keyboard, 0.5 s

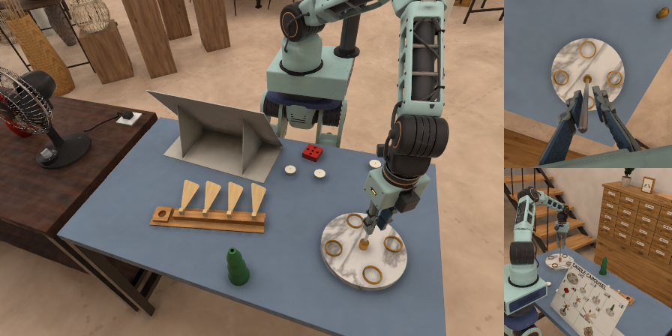R 239 620 376, -2 100 4, 95 1 30, 22. Base. Camera 771, -6 73 68, 100 9 0

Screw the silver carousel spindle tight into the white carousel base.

> d16 f11 s3 i7 q33 j5
